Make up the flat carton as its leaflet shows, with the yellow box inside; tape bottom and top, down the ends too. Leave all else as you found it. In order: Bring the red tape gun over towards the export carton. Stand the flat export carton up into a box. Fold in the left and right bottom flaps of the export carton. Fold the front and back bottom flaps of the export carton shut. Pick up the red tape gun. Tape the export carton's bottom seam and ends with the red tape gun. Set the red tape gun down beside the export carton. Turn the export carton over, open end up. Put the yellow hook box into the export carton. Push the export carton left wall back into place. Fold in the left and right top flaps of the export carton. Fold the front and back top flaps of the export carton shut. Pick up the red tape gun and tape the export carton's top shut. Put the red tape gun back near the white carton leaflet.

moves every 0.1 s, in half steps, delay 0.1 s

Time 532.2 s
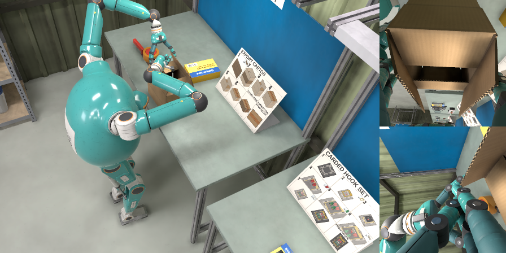C552 R492813618533519592493598482000t500523643i512521657m488520658e529794515 L485832633523586455588500547126t500574646i512428647m488427647e399764658

Rt500516489i500488498m500492499 Lt500499501i500506502
Rt500517487
Rt500515490 Lt500499500i500501500m500508500
Rt500516488 L500502498t500499500i500499500m500512500
Rt500515489 L499502496500498500500t500500499m500511500
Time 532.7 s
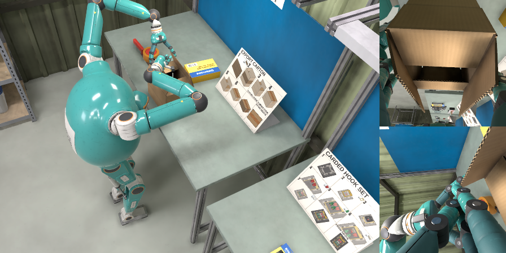C552 R492813618533519592493598482000t500523643i512521657m488520658e529794515 L485832633523586456588500547126t500575645i512427646m488432647e399764658

Rt500517488 L500502494t500493503i500506502m500502501
Rt500516489 L499502496500498500500t500475507i500518505m500512504
Rt500517488 Lt500460507i500529506m500525505
Rt500514490 Lt500459504i500533505m500530503
Rt500516488 Lt500466501i500531503m500527501
